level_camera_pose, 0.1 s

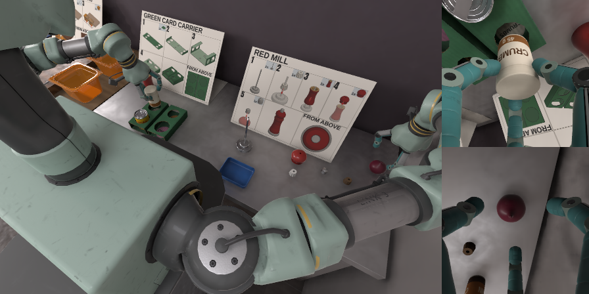R 560 583 401, 16 98 12, 62 -1 -79, 79, tips 0 -48 147, 41 24 146, -41 24 147. L -280 564 689, 18 97 18, -84 6 55, 42, tips 0 30 146, 23 -14 146, -26 -16 146. Base. Camera 682, 0 81 59, 100 0 0
R640646350516598512562499421079t500500500i500500500m500500500 L430641422518597518416506555042t500500500i500500500m500500500 B500500500

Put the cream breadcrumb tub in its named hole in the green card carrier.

Ri501500500 L429644421518597518416506555027t500485494i484510492m517513492
